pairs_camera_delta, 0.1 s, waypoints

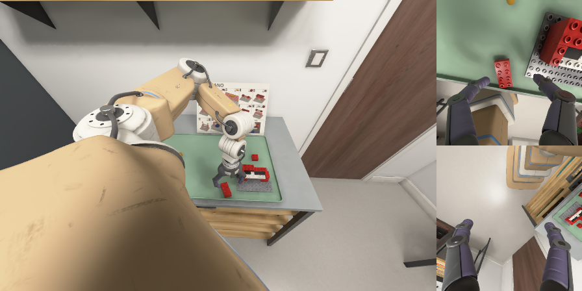R 332 214 65, 0 70 72, -53 -61 59, 126, tips 0 -74 146, 0 74 147. L 44 163 621, 0 69 72, 98 -15 14, 78, tips 0 52 147, 0 -43 145. Base. Head 58 46. Camera 616, 0 -70 -72

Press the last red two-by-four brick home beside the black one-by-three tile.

R: position x=+0 y=+0 z=+0 rotation rx=+0.1 ry=+0.0 rz=+0.0 | L: position x=-9 y=+18 z=+7 rotation rx=-0.1 ry=-2.8 rz=-2.9 grip=-17 thumb thumb_x=+0 thumb_y=-8 thumb_z=-2 index index_x=+0 index_y=+12 index_z=-14 | base forward=+0 left=+0 turn_left=+0.0
